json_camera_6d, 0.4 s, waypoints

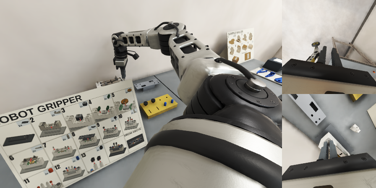R -106 -112 689, 0 75 66, -6 66 -75, 7. L -565 400 -45, 0 75 66, -52 -56 64, 18. Base. Head -55 41. Camera 503, 0 -75 -66
{"right": {"position": [-0.106, -0.112, 0.689], "rotation": [0.998, 0.039, -0.045, -0.059, 0.659, -0.750], "gripper": 0.007}, "left": {"position": [-0.565, 0.400, -0.045], "rotation": [-0.853, 0.347, -0.391, -0.522, -0.559, 0.644], "gripper": 0.018}, "base": [0.000, 0.000, 0.000], "head": [-0.959, 0.721]}

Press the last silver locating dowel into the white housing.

{"right": {"position": [-0.106, -0.109, 0.691], "rotation": [0.999, 0.033, -0.039, -0.051, 0.660, -0.750], "gripper": 0.000}, "left": {"position": [-0.565, 0.400, -0.045], "rotation": [-0.852, 0.356, -0.384, -0.523, -0.551, 0.650], "gripper": 0.018}, "base": [0.000, 0.000, -0.001], "head": [-0.958, 0.721]}
